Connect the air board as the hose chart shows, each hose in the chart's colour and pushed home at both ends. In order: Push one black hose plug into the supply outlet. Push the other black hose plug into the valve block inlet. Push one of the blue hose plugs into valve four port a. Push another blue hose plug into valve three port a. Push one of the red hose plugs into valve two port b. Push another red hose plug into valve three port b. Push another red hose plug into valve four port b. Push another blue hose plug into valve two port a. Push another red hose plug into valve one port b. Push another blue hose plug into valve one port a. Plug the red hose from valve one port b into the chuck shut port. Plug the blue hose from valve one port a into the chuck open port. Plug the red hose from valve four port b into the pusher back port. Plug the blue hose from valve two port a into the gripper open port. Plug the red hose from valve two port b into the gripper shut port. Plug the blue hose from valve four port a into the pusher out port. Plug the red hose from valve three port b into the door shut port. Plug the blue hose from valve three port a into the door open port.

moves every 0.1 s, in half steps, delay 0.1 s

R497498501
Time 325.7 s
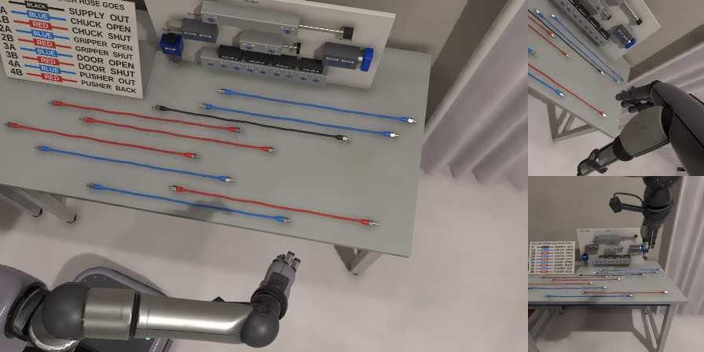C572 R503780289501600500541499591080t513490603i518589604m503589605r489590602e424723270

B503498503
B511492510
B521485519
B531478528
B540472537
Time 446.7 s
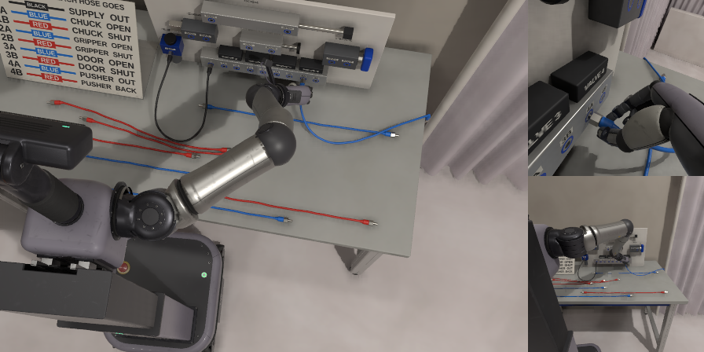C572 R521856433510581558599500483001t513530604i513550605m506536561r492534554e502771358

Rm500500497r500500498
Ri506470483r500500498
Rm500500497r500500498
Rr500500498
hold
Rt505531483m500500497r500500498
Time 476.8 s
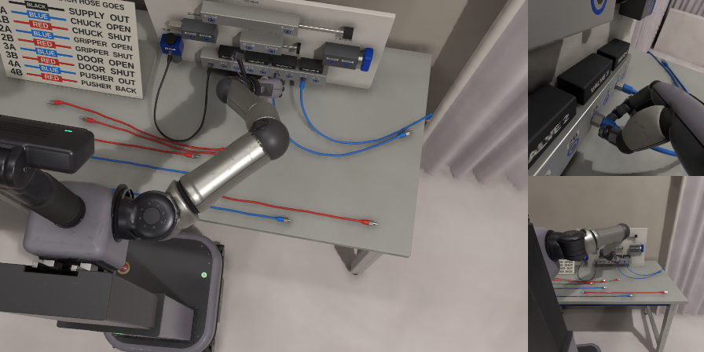C572 R503856438511581557599499483001t513530603i513549605m506538553r491536547e499776363

R495498516
hold
hold
R497500505
R499500497t506523490i505475488
R500500496t502508497i502491497
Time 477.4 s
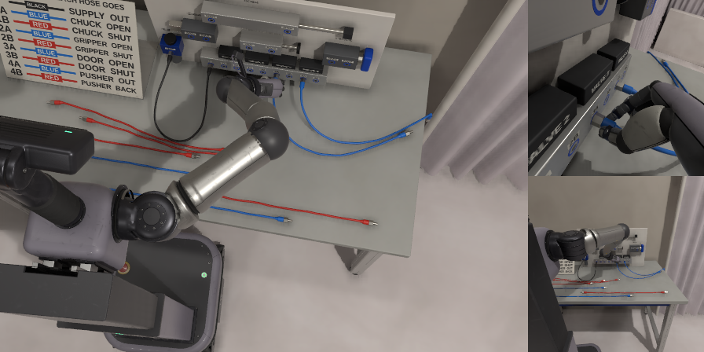C572 R503856438511581557599499483001t513530603i513549605m506538553r491536547e499776363

R499500495500500500500t499500500i500501500
R499496495t499498500i500502500
R497494493t499497500i499503500
Rt499496500i499503500
Rt500494500i500505500m500498503r500499503
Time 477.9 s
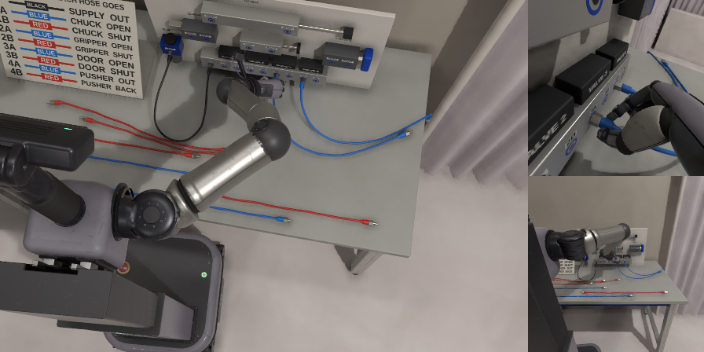C572 R503855437510581557599499483006t512527604i513553605m506538553r491536547e500776362

Ri500504500m500499503r501498505
Rm500499506r501498506
Rm499499506r500499505
R499494497i500501500m499500505
R497482489t500499501m500500504
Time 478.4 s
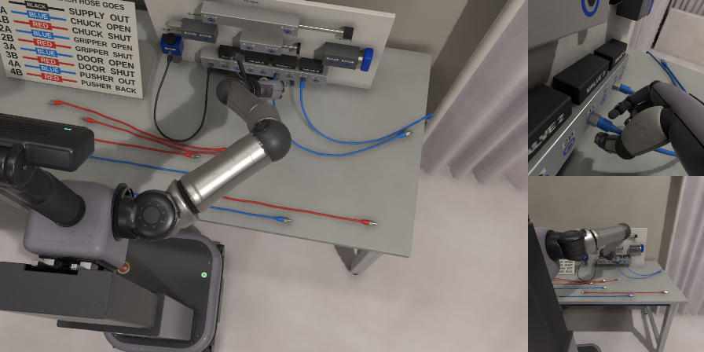C572 R503855436510581557599499483012t512521604i513557606m505536559r491534554e500776361

R495466476500502500500m500500502r500500501
R489458463500508500500m500500501
R484460456500516500500
R479472453498526499500
R477484453498534499500
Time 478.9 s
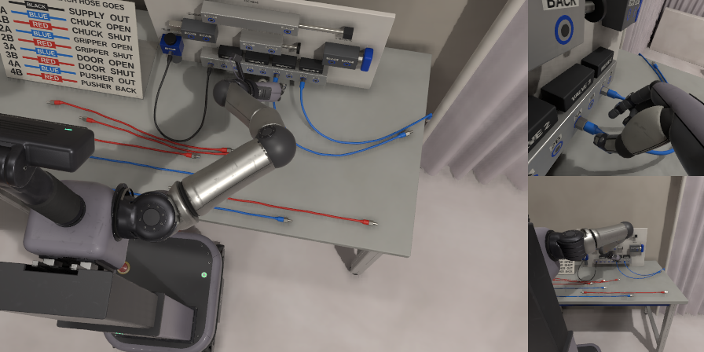C572 R501848430514581557597500477014t512520605i513558606m505536562r491534555e503773357

R474490454498538499500
R473494456498540499500
R474496454499542497500
R473502456498542496500
R475510452497542498500
